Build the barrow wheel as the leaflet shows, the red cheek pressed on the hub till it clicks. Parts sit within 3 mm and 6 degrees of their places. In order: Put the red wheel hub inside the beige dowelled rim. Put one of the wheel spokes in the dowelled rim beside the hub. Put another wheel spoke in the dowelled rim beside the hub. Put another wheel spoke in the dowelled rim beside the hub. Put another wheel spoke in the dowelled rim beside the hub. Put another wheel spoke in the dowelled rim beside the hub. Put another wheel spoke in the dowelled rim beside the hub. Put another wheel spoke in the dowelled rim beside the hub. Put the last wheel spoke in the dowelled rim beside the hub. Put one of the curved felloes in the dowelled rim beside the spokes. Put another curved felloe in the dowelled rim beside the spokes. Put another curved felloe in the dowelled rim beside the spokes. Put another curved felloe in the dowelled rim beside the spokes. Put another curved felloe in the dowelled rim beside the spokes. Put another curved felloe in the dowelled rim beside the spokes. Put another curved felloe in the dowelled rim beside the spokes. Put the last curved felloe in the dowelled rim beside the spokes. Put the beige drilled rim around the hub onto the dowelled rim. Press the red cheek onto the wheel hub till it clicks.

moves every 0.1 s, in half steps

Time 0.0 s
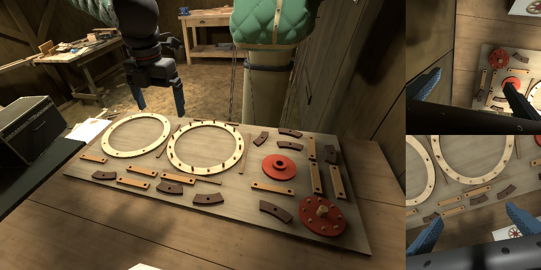C540 R467567355500600500591500460110e396495459 L596551293500600500409500541110e537439391

R504496502500500500460 L504498502
R509502499500502500460 L501494494498500501500
R518510495500504500460 L496490483498502501500
R537526487500508500460 L485482464494506502500
R556544476500512500468 L469472444492510503500
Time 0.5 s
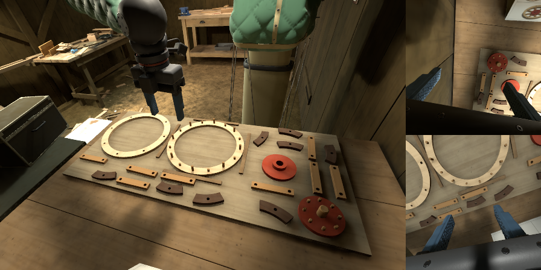C540 R472571353500600500590500455060e398497455 L594549288499600497410501543110e537440390

R577560467501516502500 L453460426488514503500e511512481
R592568462498520501500 L439450416485516503500e511510481
R600570462498522501500 L435444418485516503500e509512482
R600568462500522500500 L435442425485516503500e510516479
R603568460500522500500 L438444436486516505500
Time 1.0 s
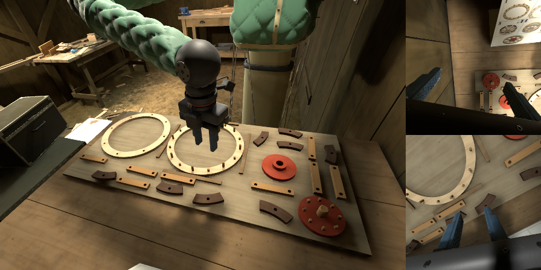C540 R497590342500600501579501439038e412507435 L576536266496599486417505556110e539439389

R603562460497522499500 L446454452489514502500
R609562458497524499500 L458462466491510501500
R606558457498524501500 L476478482494506502500
R610554455498524501500e601544425 L489486491
R614552455500524500500e606546431
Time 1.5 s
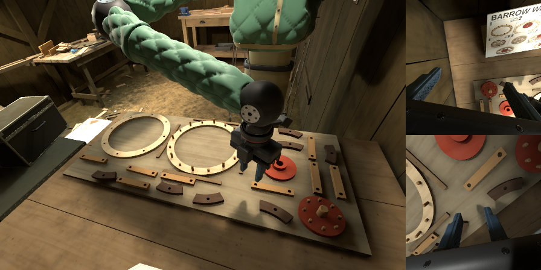C540 R526607330500600501564501423038e435519416 L568529259494598481421507561110e539439389

R610542452500524500500
R616540453497526499500
R614532455497526499500
R610524455498524501500
R596512460498522501500
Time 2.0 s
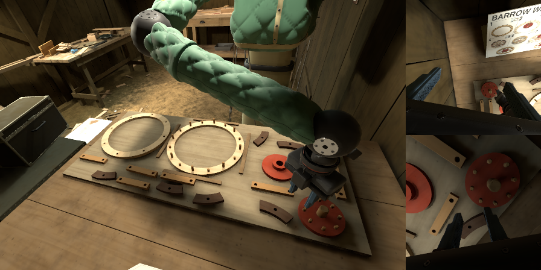C540 R556617317499600501544501410038e464528401 L568529258494598481421507561110e539439389

R578502469497518499500
R555498478497512499500
R532498486497508499500
R516498494
hold
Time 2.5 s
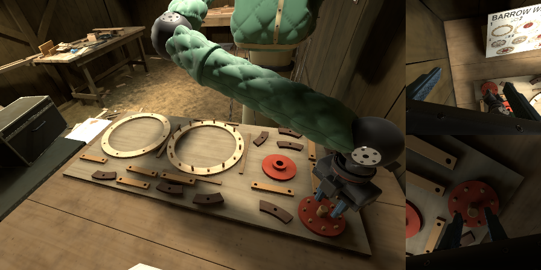C540 R567618312500600500536500407038e478530397 L568529259494598481421507561110e539439389

R499494503500500500500 L498496504
hold
hold
hold
hold
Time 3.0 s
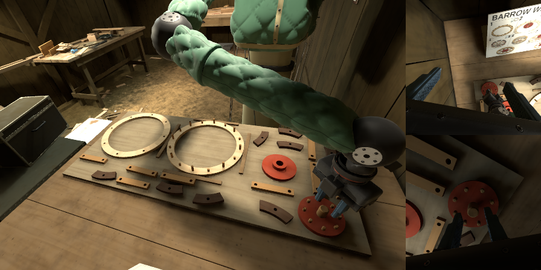C540 R567618312500600500536500407038e478530397 L568529258494598481421507561110e539439389

R499494506 L498492508
hold
R498494504
hold
hold
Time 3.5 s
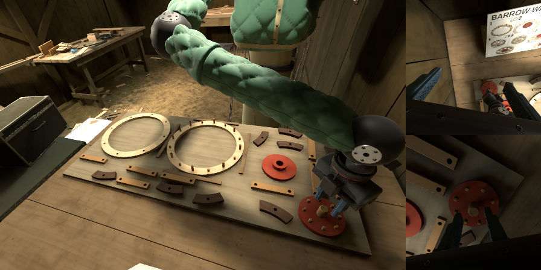C540 R567617312500600500536500407038e478530397 L568529259494598481421507561110e539438390

R499512503
R497528502
R497536502
R498534504
R499524506
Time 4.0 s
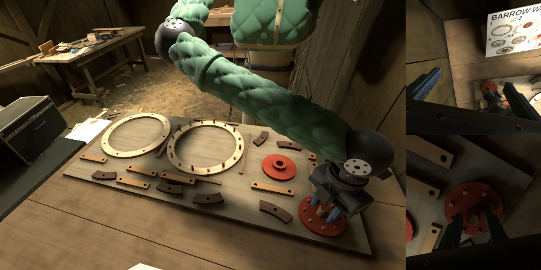C540 R566626312500600500536501407038e479534397 L568529259494598481421507561110e539438389

R499510503500500500462
hold
hold
hold
R499494503
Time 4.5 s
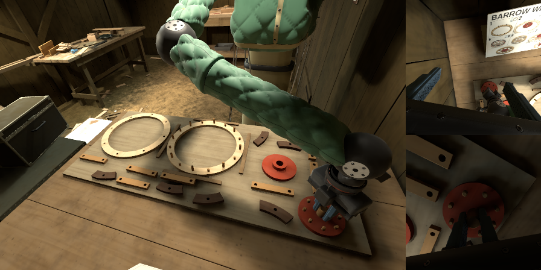C540 R567626312500600500536501407021e480535397 L568529259494598481421507561110e539438390

R499482503
R496466505
R488442515
R479430526
R462446540
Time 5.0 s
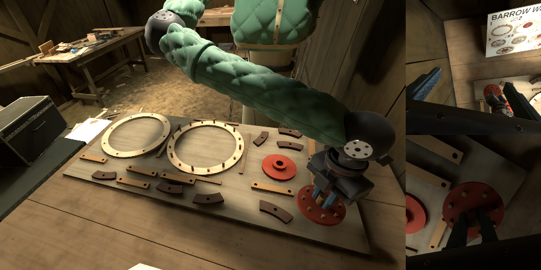C540 R563615315500600500536500407021e474529398 L568529259494598481421507561110e539438390

R446470556
R427488574
R414494587
R407498594
R408498596
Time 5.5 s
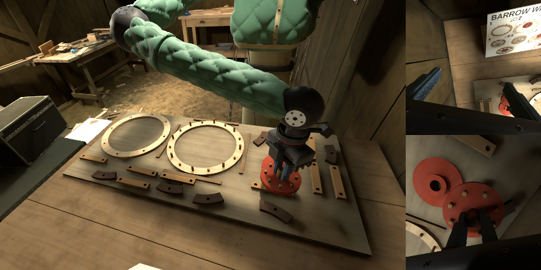C540 R542613336500600500536500407021e448525409 L568529259494598481421507561110e539438389

R406498597
R406498597
R406498597
R408498596
R408498596
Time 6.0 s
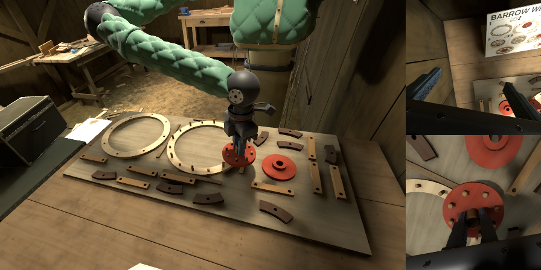C540 R517612362500600500536500407021e420523430 L568529259494598481421507561110e539438389

R408500596
R409500595e424486592
R415500589
R426506576
R444516560
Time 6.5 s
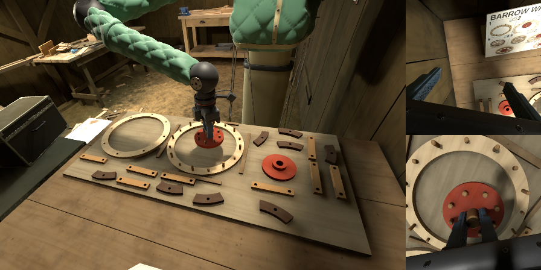C540 R494614385500600500536500407021e400520455 L567528259494598481421507561110e539439389

R469532536
R487542516
R499538506
R503526501
R503510501
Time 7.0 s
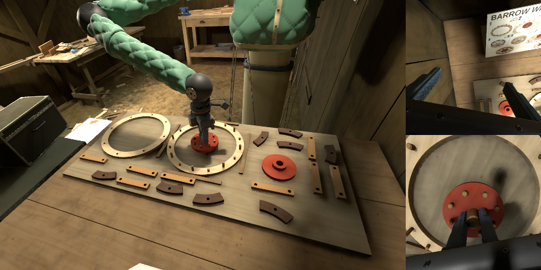C540 R491623388500600501536501407021e398524461 L568529259494598481421507561110e539439389

hold
hold
hold
hold
R503498501500498500500
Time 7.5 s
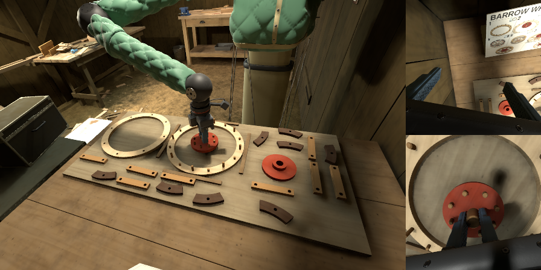C540 R491623388500600500536500407021e398524461 L567529259494598481421507561110e539439389

R504500499
R504502499
R504504499
R503504501
R503504501
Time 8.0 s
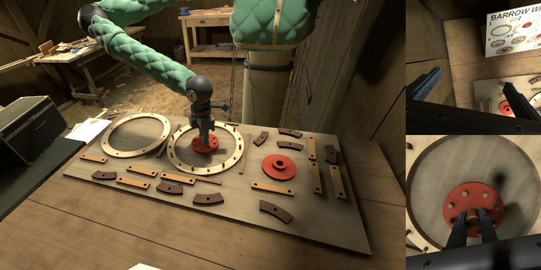C540 R491625387500600500537500407021e398525460 L568529259494598481421507561110e539439389

R503504501
R503504501
R503504501
R501504502
hold
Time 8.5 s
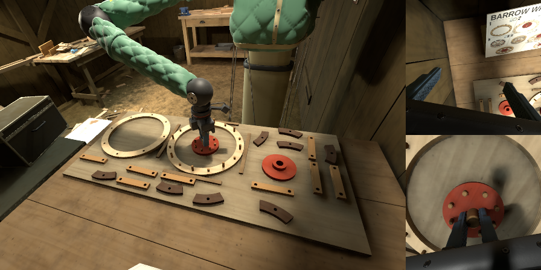C540 R491627387500600500537500407021e399526460 L568529259494598481421507561110e539439389

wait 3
R504498502500500500514
R504498502500500500510
hold
R503498501
R503494501
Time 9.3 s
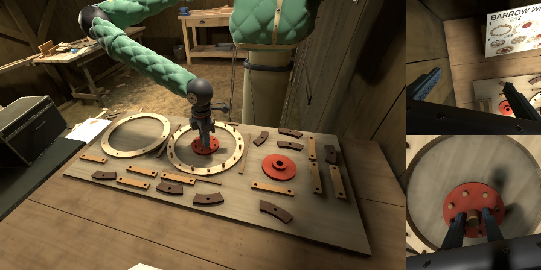C540 R491627387500600500537500407031e399526460 L568529259494598481421507561110e539439389

R503484501
R503470501498500501505e499486496
R506462498e500482493
R513458491500502500500e504484485
R533466470500512500500e523494458
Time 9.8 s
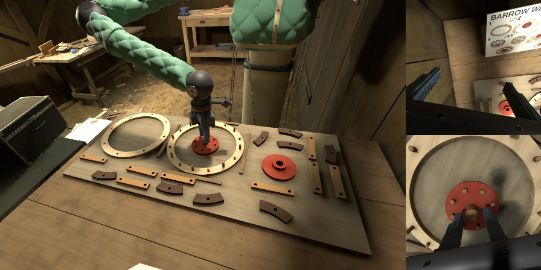C540 R492620387500600500536500407036e398522459 L568529259494598481421507561110e539439389

R555478446500520500500
R574490424500528500500 L504498499
R587496410500532500500
R590496408500534500500
R589496411500536500500
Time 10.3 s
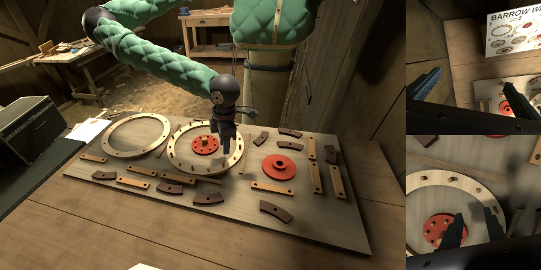C540 R511617366500600500511500401036e414527438 L568529259494598481421507561110e539439389

R591496410498536501500e591526412
R592496407498534501500e598522412
R585498411498532501500e596522424
R581500416497532499500e593526435
R567510431497526499500e582526450
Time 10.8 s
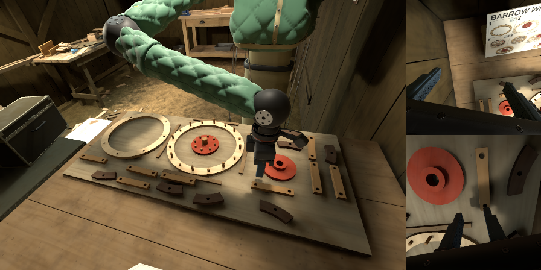C540 R534617341500600501478500402036e438532417 L568529259494598481421507561110e539439390

R548522453497518499500
R526526475497510499500
R509520492498504501500
R500510500
hold
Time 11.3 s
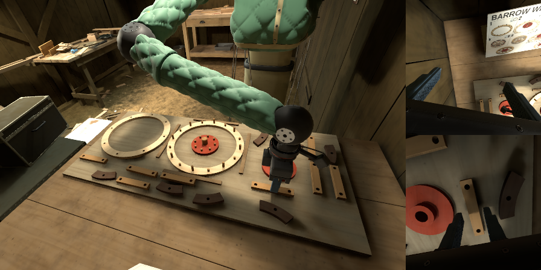C540 R542623334499600500469500405036e448536412 L568529259494598481421507561110e539438389

hold
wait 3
R501498502
hold
hold
R499510503
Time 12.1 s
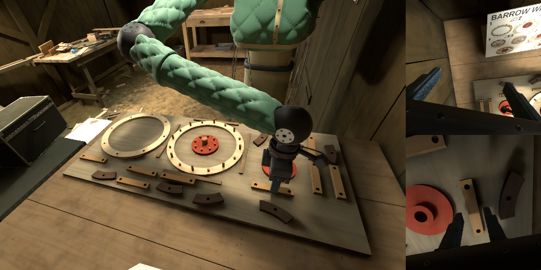C540 R542623334499600500470500405036e448536412 L568529259494598481421507561110e539438389

R498522504
R498528504
R499524503
R501516502
R501506502499500498464
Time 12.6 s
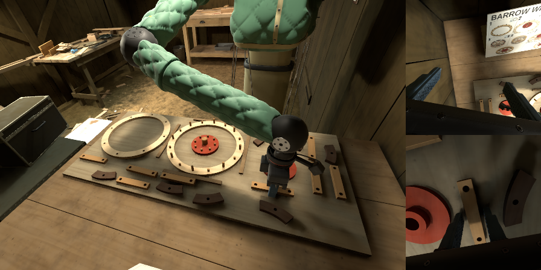C540 R541629334499600500470500405036e449539413 L568529259494598481421507561110e539438389

hold
hold
hold
R499494503
R499484503
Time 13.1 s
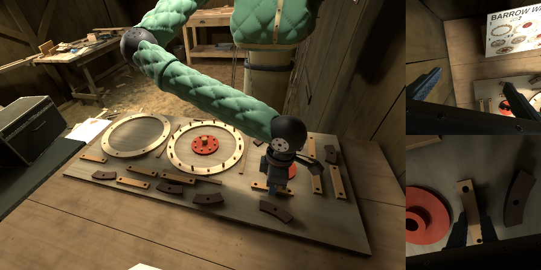C540 R541630334500600500470500405021e448540413 L568529259494598481421507561110e539438389

R499470503
R495450511
R488436522
R476446540
R467464558
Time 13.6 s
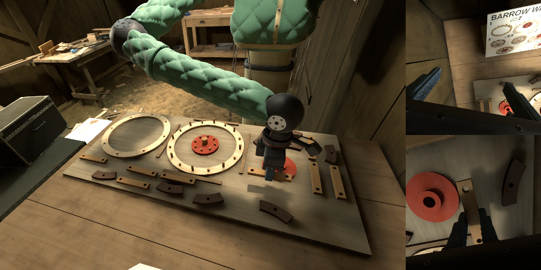C540 R537618340500600499469499405021e442534415 L568529259494598481421507561110e539438389

R455484576
R443494591
R438500602
R440498603503502501500
R442498600
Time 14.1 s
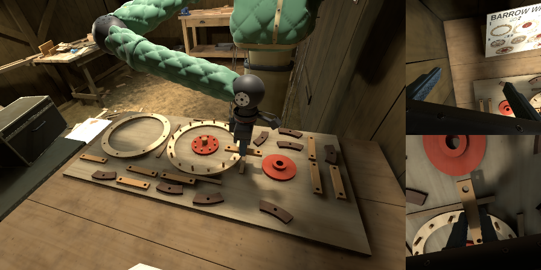C540 R522616365500600500469500405021e422532431 L568529259494598481421507561110e539438389

R446500592
R455504576e451498557
R469510557e466496540
R483512533e484506523
R494514516e495512511
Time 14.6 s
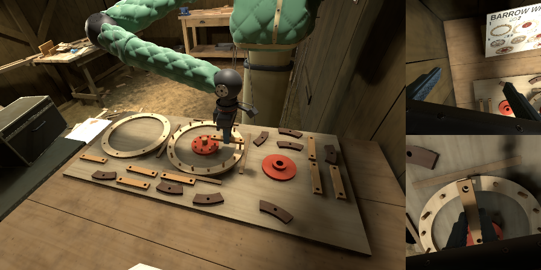C540 R512619380500600500469500405021e410531445 L568529259494598481421507561110e539439389

R501508504
hold
hold
hold
hold
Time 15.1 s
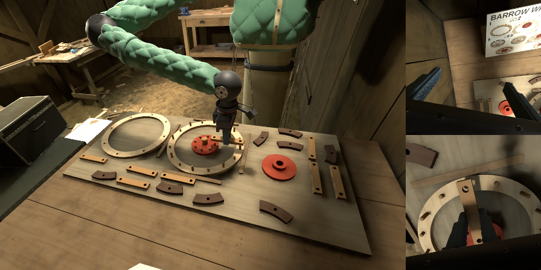C540 R512620381500600500469500405021e409532445 L568529259494598481421507561110e539439389

hold
hold
R506498501
hold
hold
hold
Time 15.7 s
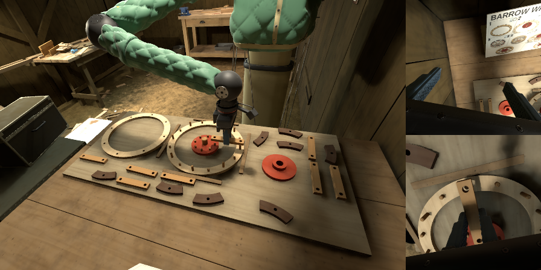C540 R512620381500600500469500405021e410532445 L568529259494598481421507561110e539439389

R501498502
R501502502
R503506501
R503508501
R503508501
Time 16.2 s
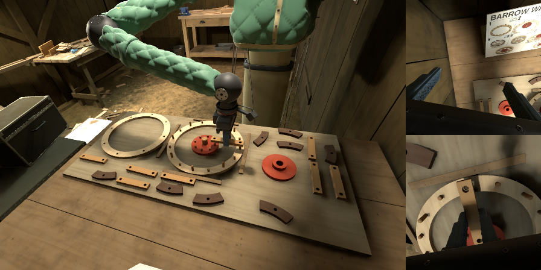C540 R512622381500600500469500405021e410533445 L568529259494598481421507561110e539439389

R503508501
R503506501
R503506501
R504508502
R504508502
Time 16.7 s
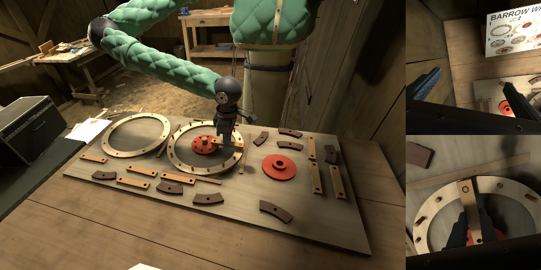C540 R512624381500600500469500405021e410534445 L568529259494598481421507561110e539439389

R503508501
R503508501
R503506501
R503506501
R501504502
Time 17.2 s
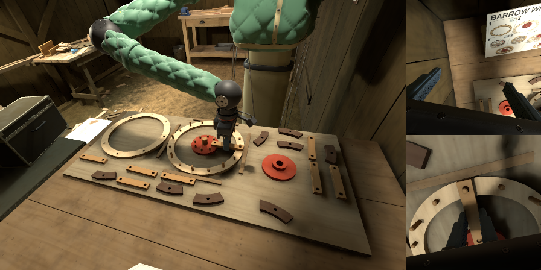C540 R512627380500600500469500405021e411536445 L568529259494598481421507561110e539439389

hold
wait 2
R503498501500498500515
R503498501500498500510
hold
R504498502
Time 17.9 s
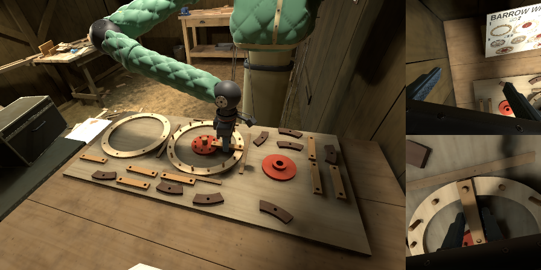C540 R512627380500600500469500405031e411536446 L568529259494598481421507561110e539439389

R504492502
R504480502
R493464497498500501505
R476448490
R452452482
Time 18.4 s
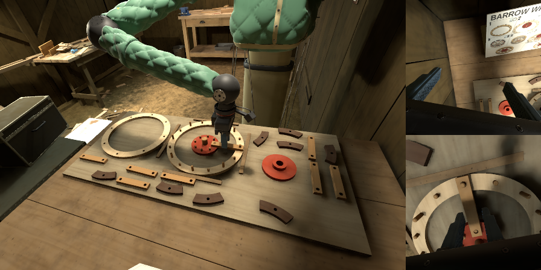C540 R510620379500600499469499405036e409532447 L568529259494598481421507561110e539439389

R426472473
R407488462e474474530
R392496454
R389496454
R387496453
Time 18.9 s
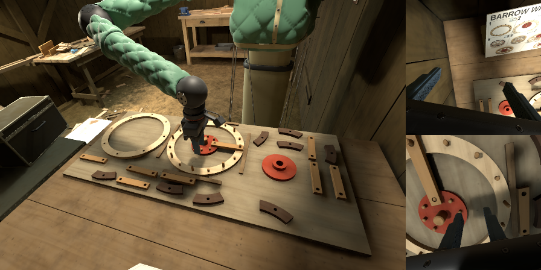C540 R484617369500600500470500405036e401525456 L567529259494598481421507561110e539439389

R387496453
R388496455
R385496454
R391498456e499492498
R391498456e503496493
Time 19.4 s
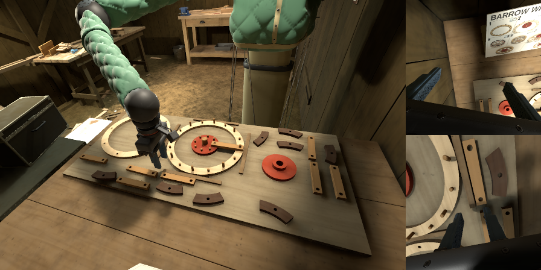C540 R452617356500600500470500405036e396521463 L568529259494598481421507561110e539439389

R399496457
R413504464
R434516474
R460524484
R481522493
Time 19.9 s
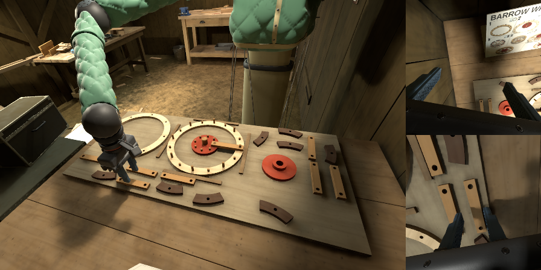C540 R431621347500600500469500405036e397523463 L567529259494598481421507561110e539438389

R497514499
hold
hold
hold
hold
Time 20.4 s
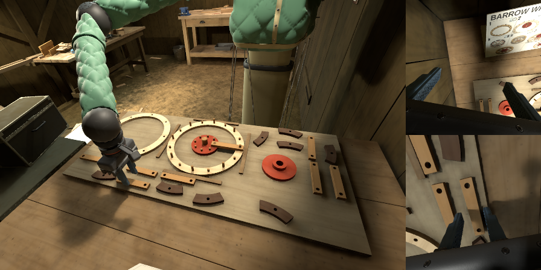C540 R430623347500600500469500405036e397524462 L568529259494598481421507561110e539438389

R502508499500498500500
R502520499
R504526502
R504526502
R503516501
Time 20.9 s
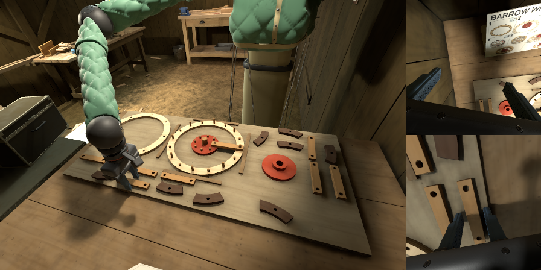C540 R430630347500600500470500405036e398526461 L568529259494598481421507561110e539438389

R503504501500500500464
hold
hold
hold
hold
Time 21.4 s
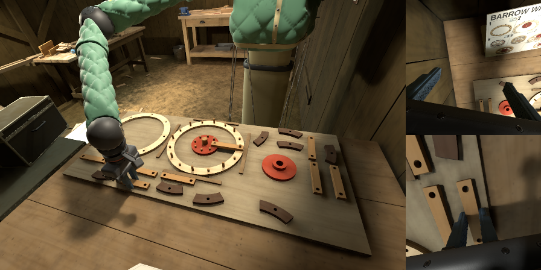C540 R430630346500600500470500405021e398527461 L568529259494598481421507561110e539438389

R501484502
R505468504
R512444514
R522430526
R535444541e489476512
